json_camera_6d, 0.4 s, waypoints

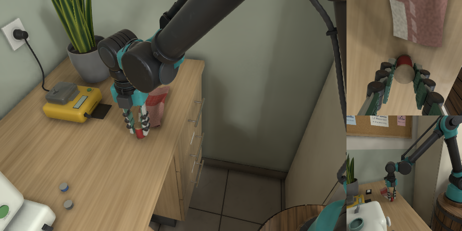R -101 35 760, 8 72 69, 96 12 -23, 27. Camera 1343, -7 -72 -69
{"arm": {"position": [-0.101, 0.035, 0.760], "rotation": [0.254, -0.686, 0.682, 0.964, 0.125, -0.234], "gripper": 0.027}}

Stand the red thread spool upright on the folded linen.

{"arm": {"position": [-0.103, -0.011, 0.732], "rotation": [0.254, -0.687, 0.681, 0.964, 0.125, -0.233], "gripper": 0.016}}
